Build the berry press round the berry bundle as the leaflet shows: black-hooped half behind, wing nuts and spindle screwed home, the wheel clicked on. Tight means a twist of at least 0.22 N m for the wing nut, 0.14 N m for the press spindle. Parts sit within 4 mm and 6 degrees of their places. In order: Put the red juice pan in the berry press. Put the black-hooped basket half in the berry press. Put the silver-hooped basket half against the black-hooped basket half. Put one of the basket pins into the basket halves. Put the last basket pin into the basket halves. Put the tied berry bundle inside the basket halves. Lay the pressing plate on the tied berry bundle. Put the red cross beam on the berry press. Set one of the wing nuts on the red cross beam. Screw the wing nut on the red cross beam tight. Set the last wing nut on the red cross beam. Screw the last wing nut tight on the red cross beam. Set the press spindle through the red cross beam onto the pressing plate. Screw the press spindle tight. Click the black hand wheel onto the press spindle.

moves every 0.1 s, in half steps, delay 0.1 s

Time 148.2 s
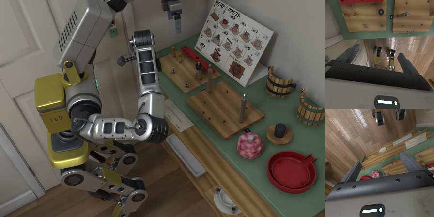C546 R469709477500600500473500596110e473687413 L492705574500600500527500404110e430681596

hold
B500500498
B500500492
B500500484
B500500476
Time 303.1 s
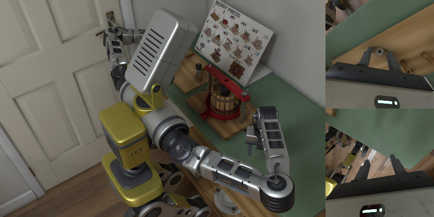C546 R564764439500600500597500475058e556705367 L485793603500600501517499599043e420719579

Re500502500 L500450500e491484498
L500440500
L502450500
L500470500
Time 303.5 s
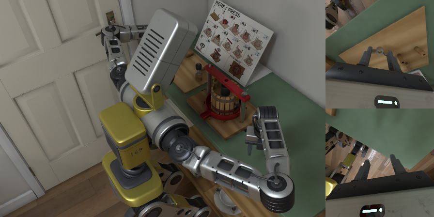C546 R564764439500600500597500475058e556706367 L485782603500600501517499599043e418716578

L500486500
hold
L500500500
hold
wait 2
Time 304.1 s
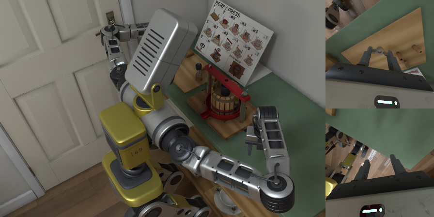C546 R564764439500600500597500475058e556706367 L485780603500600501517499599043e418716578

L510490490500494500500
L523478476500490500500
L544460457500484500500
L558448441500476500500
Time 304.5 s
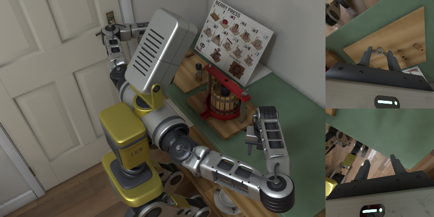C546 R564764439500600500597500475058e556706367 L490775598500600501510499600043e420715579

L565442434498472500500
L564442432498472500500
L564440430500472500500e559468505
L566438431500470500500e564462502
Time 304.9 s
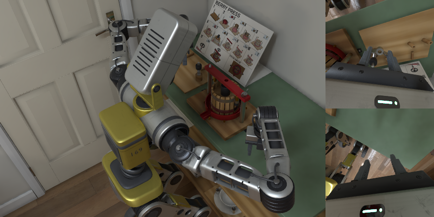C546 R564764439500600500597500475058e556706368 L504763583500600500489500599043e432709581

L566438431500470500500
L564440432500472500500
L564440430500472498500
L564442432498472498500
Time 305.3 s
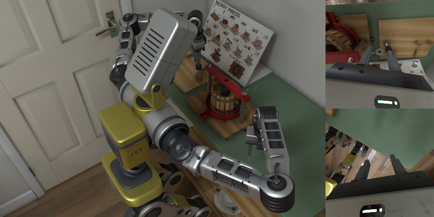C546 R564764439500600500597500475058e556706368 L518749568500600501468499595043e447702579

L559452437498474500500
L551466447500476500500e559468478
L533490466500484500500
L517508484
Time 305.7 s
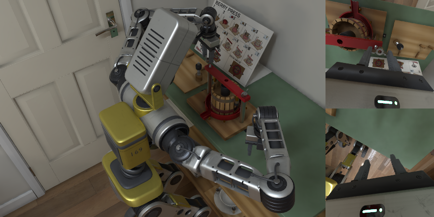C546 R564764439500600500597500475058e556706368 L528742557500600500452500588043e459696575

L505512497500498498500
L502506500
hold
hold
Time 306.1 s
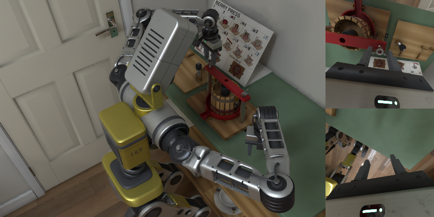C546 R564764439500600500597500475058e556706367 L529744557501600500451500587043e460696575

hold
L502506500500500502500
L502512500
L502516502
L500518502
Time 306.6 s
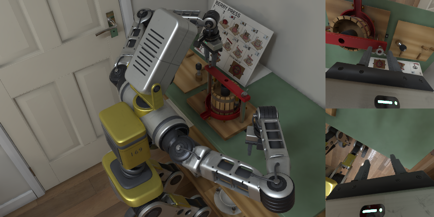C546 R564764439500600500597500475058e556706367 L530746557500600500451499587043e460697575

L500516500
L500514500
hold
L502504500
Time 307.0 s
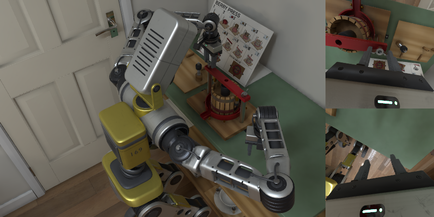C546 R564764439500600500597500475058e556706367 L529748557499600500451499587043e460698576

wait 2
L502504500500542500500
L502504500500582500500
L502504500500598500500
L502504500498600500500
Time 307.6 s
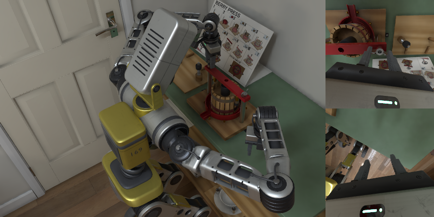C546 R564764439500600500597500475058e556706367 L529748557500600501487499599043e461700576

L502504500498602500500e500502500
L502504500500602500500
L502504500498602500500
L502504500498602500500
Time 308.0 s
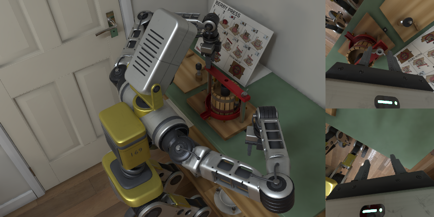C546 R564764439500600500597500475058e556706367 L529748557500600501558500582043e461701576

L502504500500602500500
L502504500498600500500
L502504502498600500500
L502504502500602502500e504502499
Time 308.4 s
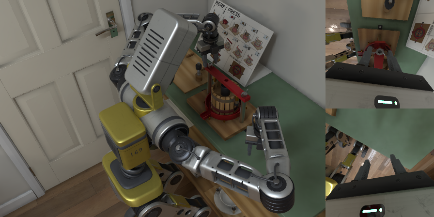C546 R564764439500600500597500475058e556706367 L529748557500600500598500522043e461703577

L502504502500602502500
L502504502500602502500
L502504502500600502500
L502504502500600502500
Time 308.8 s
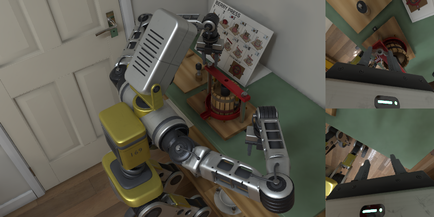C546 R564764439500600500597500475058e556706367 L529748557500600500586500449043e461704577

L502504502500602502500
L502504502500602502500e506500499
L502504502500600502500
L502504502500594500500
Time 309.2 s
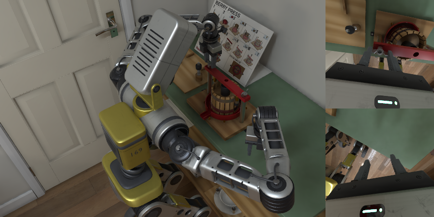C546 R564764439500600500597500475058e556706367 L529748557500600500530500404043e461705577

L502504502500560500500
L502504502500524500514
L502504502500506500513
hold
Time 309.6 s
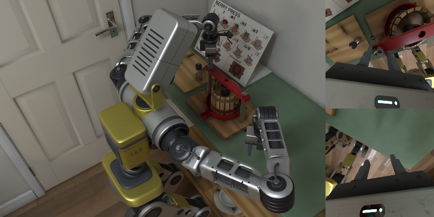C546 R564764439500600500597500475058e556706367 L530749557500600500494500400056e462706577

hold
hold
hold
L500500500500454500500
L500502500500410500500
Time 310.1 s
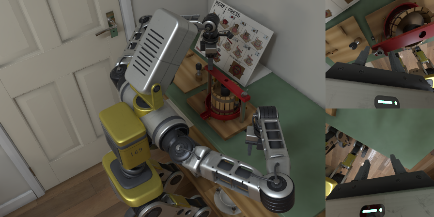C546 R564764439500600500597500475058e556706367 L530749557500600500497500400056e462706577

L500502500500392500500
L500502500500392500500e500488498
L500500500500390500500
L500500500500390500500
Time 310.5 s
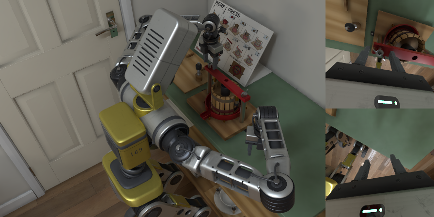C546 R564764439500600500597500475058e556706367 L530749557500600500569500428056e461705577

L500502500500392500500
L500502500500392500500
L500502500500392500500e500490498
L500502500502390500500
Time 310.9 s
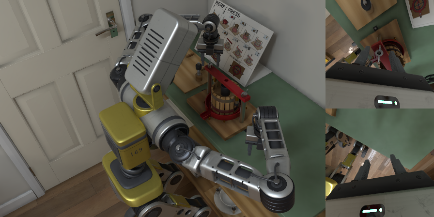C546 R564764439500600500597500475058e556706367 L530750557500600500600500501056e461703577

L500500500502390500500
L500500500500392500500
L500502500500392500500
L500502500500392500500e498490498
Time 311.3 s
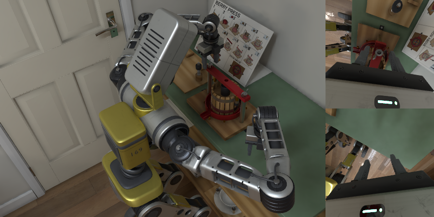C546 R564764439500600500597500475058e556706367 L530750557500600500568500573056e461702576

L500502500500392500500
L500502500502390500500
L500502500502390500500
L500500500500392498500e498490498
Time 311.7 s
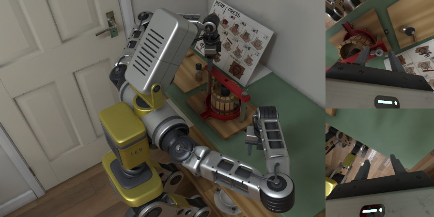C546 R564764439500600500597500475058e556706367 L530750557499600501494499600056e461701576

L500500500500392498500
L500502500500390500500
L500502500500390500500e501488496
L500502500500392500500
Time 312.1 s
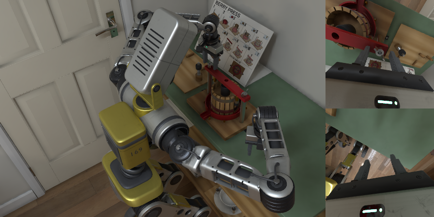C546 R564764439500600500597500475058e556706367 L530751557500600500423500564056e460698576

L500500500500392500500
L500502498500392500500
L500502500500392500500
L500500500500398500500e501486496
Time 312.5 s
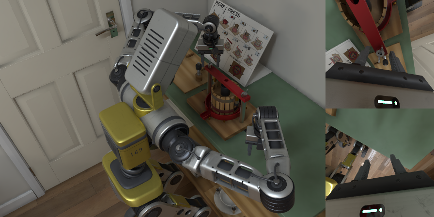C546 R564764439500600500597500475058e556706367 L530751557500600500401500489056e460697575

L502500500500436500500
L500500500500476500500
hold
L500500500500500500460
